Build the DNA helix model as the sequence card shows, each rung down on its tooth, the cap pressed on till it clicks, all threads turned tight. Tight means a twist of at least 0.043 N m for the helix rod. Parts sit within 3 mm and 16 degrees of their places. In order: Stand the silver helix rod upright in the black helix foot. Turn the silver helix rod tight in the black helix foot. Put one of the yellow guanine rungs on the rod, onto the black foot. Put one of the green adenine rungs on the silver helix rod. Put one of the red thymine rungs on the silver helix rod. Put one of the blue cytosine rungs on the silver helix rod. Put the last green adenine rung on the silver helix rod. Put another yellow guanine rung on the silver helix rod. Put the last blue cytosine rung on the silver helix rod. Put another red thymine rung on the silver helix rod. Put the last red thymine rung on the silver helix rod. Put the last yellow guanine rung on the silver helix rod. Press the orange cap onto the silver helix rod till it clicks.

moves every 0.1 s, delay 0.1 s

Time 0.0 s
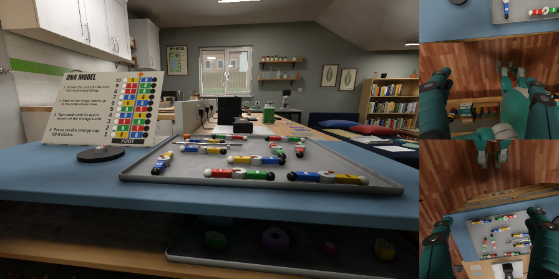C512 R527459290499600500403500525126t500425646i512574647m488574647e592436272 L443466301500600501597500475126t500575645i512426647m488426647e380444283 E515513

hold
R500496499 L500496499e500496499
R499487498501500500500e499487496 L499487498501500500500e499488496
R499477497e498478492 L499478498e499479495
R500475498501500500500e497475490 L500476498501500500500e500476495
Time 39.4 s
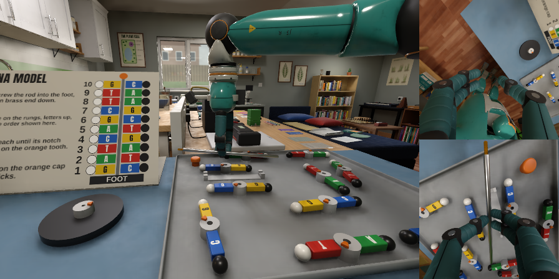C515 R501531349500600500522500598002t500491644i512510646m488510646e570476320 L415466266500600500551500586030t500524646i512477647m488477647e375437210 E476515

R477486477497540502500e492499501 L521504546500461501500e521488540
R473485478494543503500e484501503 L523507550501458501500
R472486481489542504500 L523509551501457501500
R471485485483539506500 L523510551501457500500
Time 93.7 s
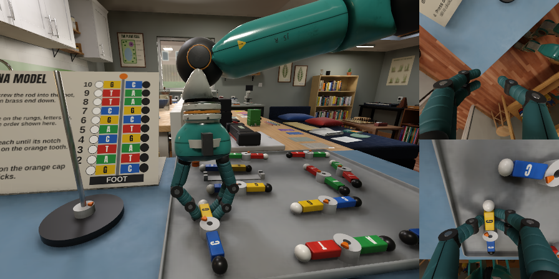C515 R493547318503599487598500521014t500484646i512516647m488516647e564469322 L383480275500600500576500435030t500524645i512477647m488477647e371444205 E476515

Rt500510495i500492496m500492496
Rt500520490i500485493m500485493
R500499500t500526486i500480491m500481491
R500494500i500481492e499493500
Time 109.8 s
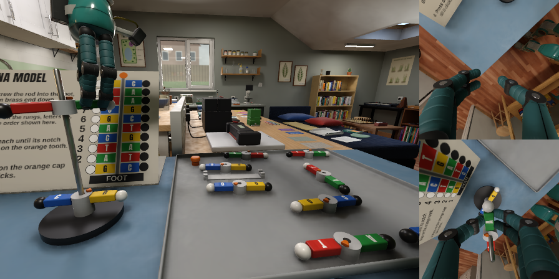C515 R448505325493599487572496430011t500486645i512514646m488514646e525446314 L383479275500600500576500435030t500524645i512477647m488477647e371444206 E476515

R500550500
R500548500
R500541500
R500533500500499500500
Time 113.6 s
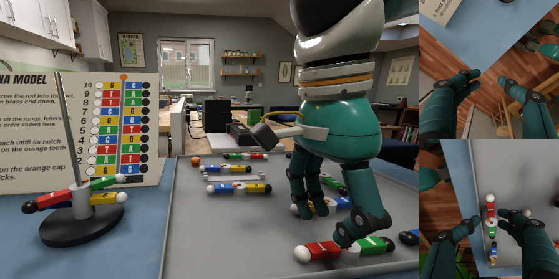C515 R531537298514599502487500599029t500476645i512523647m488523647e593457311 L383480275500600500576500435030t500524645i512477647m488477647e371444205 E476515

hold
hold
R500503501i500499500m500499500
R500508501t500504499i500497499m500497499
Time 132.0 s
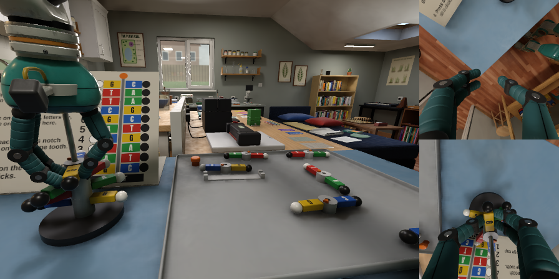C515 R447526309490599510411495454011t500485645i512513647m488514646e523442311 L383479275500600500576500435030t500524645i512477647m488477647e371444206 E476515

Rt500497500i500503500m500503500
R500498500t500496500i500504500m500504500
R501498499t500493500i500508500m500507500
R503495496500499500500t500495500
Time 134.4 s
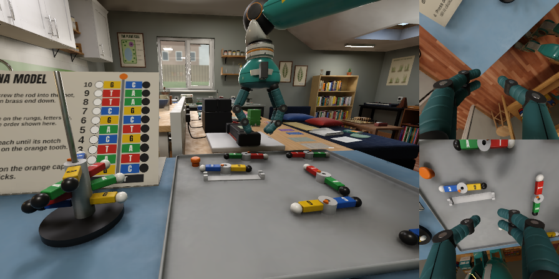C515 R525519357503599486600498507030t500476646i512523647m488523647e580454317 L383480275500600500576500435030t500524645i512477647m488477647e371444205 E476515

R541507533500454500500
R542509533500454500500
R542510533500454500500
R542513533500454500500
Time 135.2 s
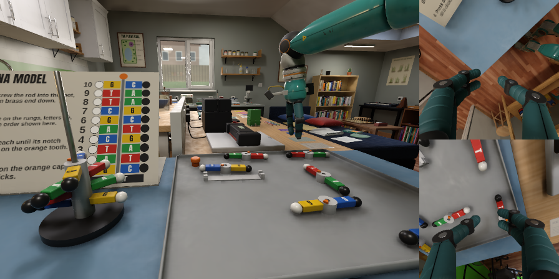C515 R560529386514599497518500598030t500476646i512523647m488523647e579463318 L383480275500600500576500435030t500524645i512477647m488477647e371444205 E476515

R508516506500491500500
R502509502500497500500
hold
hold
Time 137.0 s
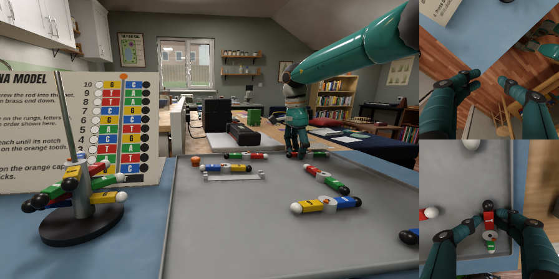C515 R564547391514599501498500600024t500479645i512520646m488520646e573474320 L383480275500600500576500435030t500524645i512477647m488477647e371444205 E476515

Rt500504500i500495500m500496500
Rt500504500i500495500m500496500
Rt500504500i500495500m500496500
Rt500501500i500499500m500499500
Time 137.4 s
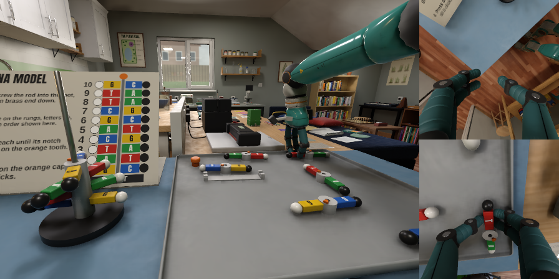C515 R564547391514599501498500600015t500483645i512515647m488515646e573474320 L383480275500600500576500435030t500524645i512477647m488477647e371444205 E476515

Rt500509496i500493497m500494497
Rt500518491i500486493m500487494
Rt500525487i500481491m500481492
R500497500t500523488m500482492
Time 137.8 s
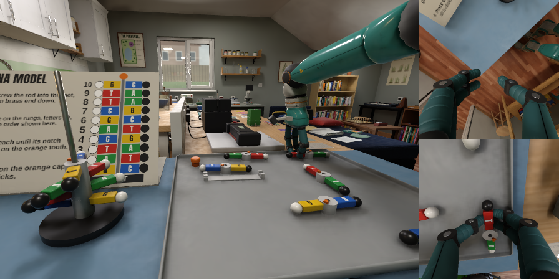C515 R564547391514599501498500600012t500484645i512513646m488514646e573474320 L383480275500600500576500435030t500524645i512477647m488477647e371444205 E476515

R499491499i500481492
R496480497500503500500
R492468494500509500500
R484459488500518500500e507471497
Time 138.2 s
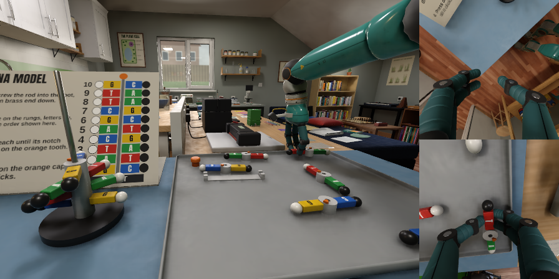C515 R563543391514599500500500600011t500485644i512513646m488514646e575472319 L383480275500600500576500435030t500524645i512477647m488477647e371444205 E476515

R474453480500528500500
R467454474500536500500
R463457470500541501500
R461463469500544501500
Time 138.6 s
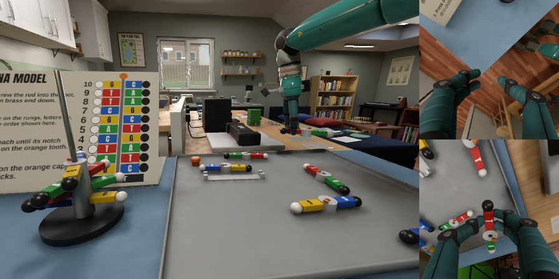C515 R553524383514599496537499593011t500485644i512513646m488514646e578459318 L383480275500600500576500435030t500524645i512477647m488477647e371444206 E476515

R460467469500545500500
R459470468499545500500
R460473468499545501500
R460475468500546501500
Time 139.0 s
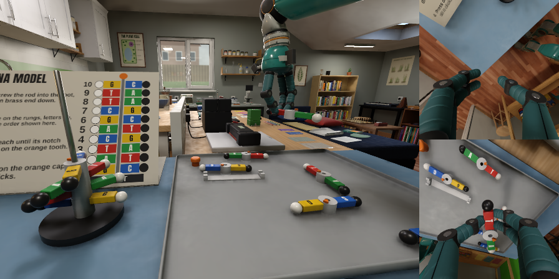C515 R536509369508599489586499551011t500485644i512513646m488514646e578451317 L383480275500600500576500435030t500524645i512477647m488477647e371444206 E476515

R460476468500546501500e498484497
R460478468500545501500e498483496
R460479468500545501500e497484496
R460479467499546501500
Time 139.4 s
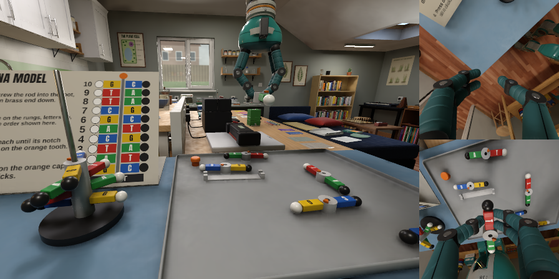C515 R519498355499599487599499487011t500485644i512513646m488514646e578445315 L383480275500600500576500435030t500524645i512477647m488477647e371444206 E476515

R460480467499546501500
R460482467499545500500
R459481467500545500500
R458482466500545501500e483478496
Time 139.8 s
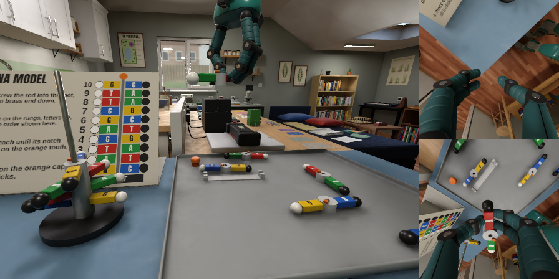C515 R502490340491599490570500428011t500485644i512513646m488514646e575438314 L383480275500600500576500435030t500524645i512477647m488477647e371444206 E476515

R458484466500545501500e478477495
R458486466500545501500e473477494 Le499498499
R457489465500544501500e467476492
R459496467499540501500
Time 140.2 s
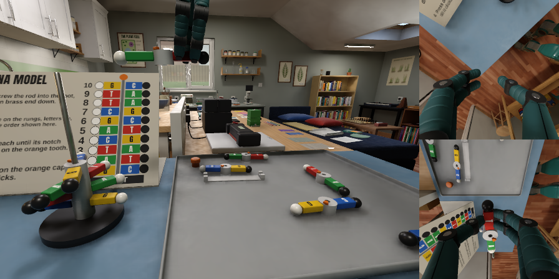C515 R484483325487599499510501401011t500485644i512513646m488514646e565429311 L383480275500600500576500435030t500524645i512477647m488477647e371444205 E476515

R463501470499534501500
R473506478500525501500
R485510487500513500500
R493509494499505500500
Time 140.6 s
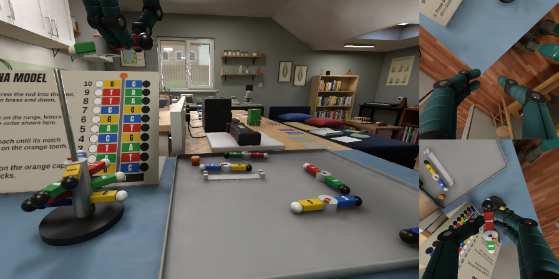C515 R469483313488599506461501408011t500485644i512513646m488514646e551421308 L383479275500600500576500435030t500524645i512477647m488477647e371444206 E476515

hold
hold
hold
hold
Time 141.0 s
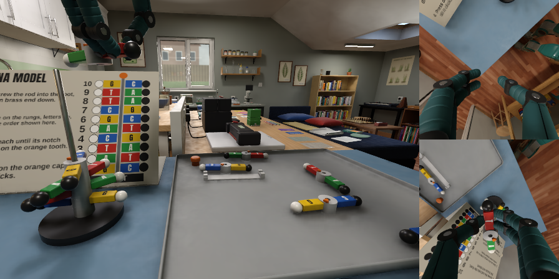C515 R467485311488599506457500410011t500485644i512513646m488514646e549422308 L383479275500600500576500435030t500524645i512477647m488477647e371444205 E476515

R493500501500500501500
R485500503
R477499504499501501500
R473499504498501502500
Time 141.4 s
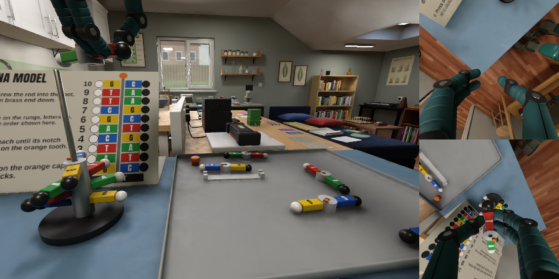C515 R463485312487599505457499410011t500485644i512513646m488514646e546422308 L383479275500600500576500435030t500524645i512477647m488477647e371444205 E476515

R473499504498501502500
R476499504499501502500
R483499503
R490500502500501501500
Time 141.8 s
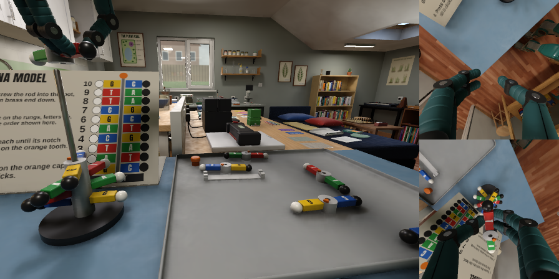C515 R452485313485599503456496411011t500485644i512513646m488514646e536425308 L383479275500600500576500435030t500524645i512477647m488477647e371444205 E476515

R496503501
R499506500t500522490i500480491m500482492
R500509500
R500511500
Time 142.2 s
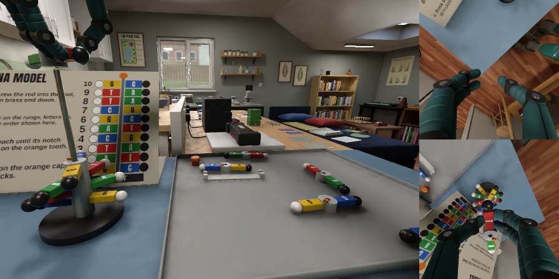C515 R450486314485599503455495411011t500485644i512513646m488514646e534426308 L383479275500600500576500435030t500524645i512477647m488477647e371444206 E476515

R500508500
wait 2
Rt500523488i500481491
R500503500
R500508500
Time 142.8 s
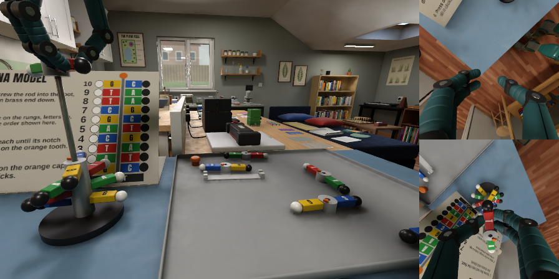C515 R450489314484599503455496411011t500485645i512513646m488514646e534427308 L383479275500600500576500435030t500524645i512477647m488477647e371444205 E476515

R500515500
R500522500
R500531500
R500538500
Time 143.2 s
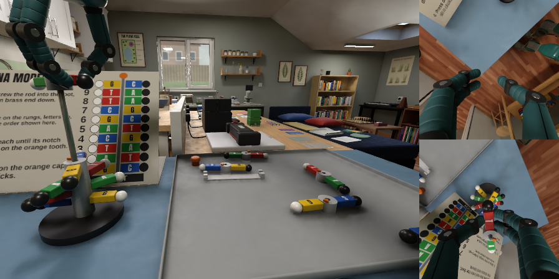C515 R450495314484599503455496411011t500485644i512513646m488514646e534429310 L383479275500600500576500435030t500524645i512477647m488477647e371444205 E476515

R500540500
R500539500
R500534500
R500526499
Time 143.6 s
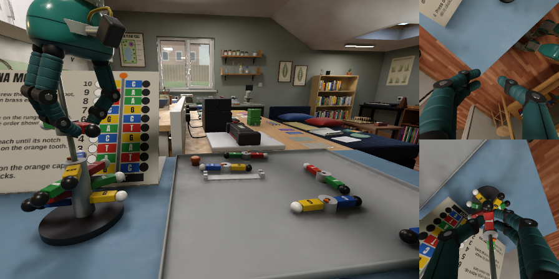C515 R450512314485599503455496411011t500485644i512513646m488514646e532436313 L383479275500600500576500435030t500524645i512477647m488477647e371444205 E476515

R501517500
R501510500500499500500
R500505500
hold
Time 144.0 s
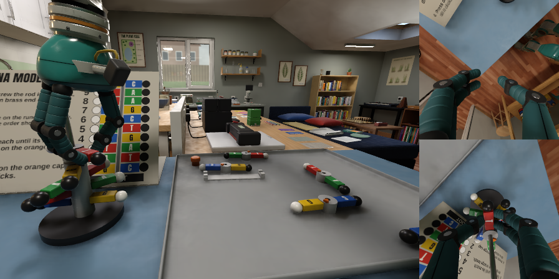C515 R450520314484599503455495411011t500485644i512513646m488514646e531440314 L383479275500600500576500435030t500524645i512477647m488477647e371444205 E476515

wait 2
Rt500512495i500490496m500491497
R500499500t500501500i500499500m500499500
R500498500t500498500i500501500m500501500
R500498500t500497500i500502500m500503500
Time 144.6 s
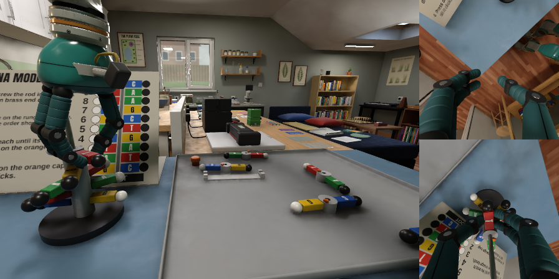C515 R450521314484599503456495411013t500484645i512514647m488515646e531441314 L383479275500600500576500435030t500524645i512477647m488477647e371444205 E476515

R500498500t500497499i500504499m500504499
R501498500t500494500i500508500m500506500
R505495498m500506500
R512491496
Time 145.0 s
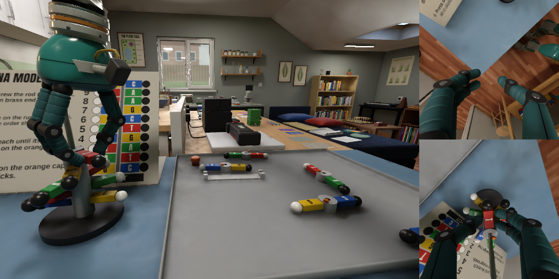C515 R450520314484599503456495411023t500479645i512519646m488519646e531440314 L383479275500600500576500435030t500524645i512477647m488477647e371444205 E476515

R526487495500498500500
R540485495500496500500
R555487498500493499500
R565492501500490499500
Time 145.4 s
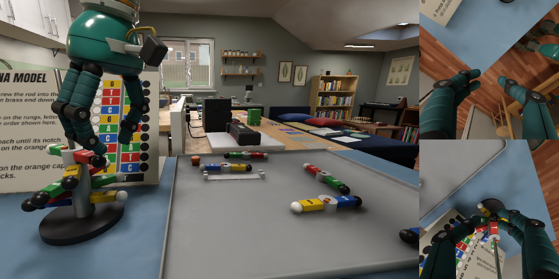C515 R463514312484599503459496409029t500477645i512523647m488522646e542436315 L383479275500600500576500435030t500524645i512477647m488477647e371444205 E476515

R569498504500489499500e568497496
R570502507500488499500e568502491
R569505509500488499500e566508487
R569508510500488498500e565510481
